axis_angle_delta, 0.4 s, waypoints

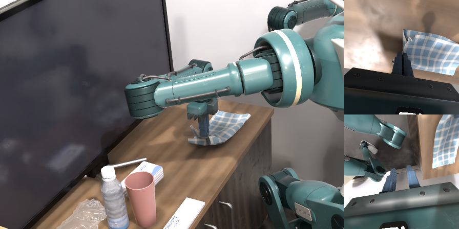R 249 112 695, 0 0 -100, 72 70 0, 26. L 337 326 556, 1 0 -100, 70 -72 0, 2. Camera -954 711 1421, 84 -19 -51, -28 -95 -11

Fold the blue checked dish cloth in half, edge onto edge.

right position: 0.0 0.0 0.0
left position: -0.1 -0.1 0.9; rotation: -0.76 0.64 0.09 0.1; gripper: 0.0
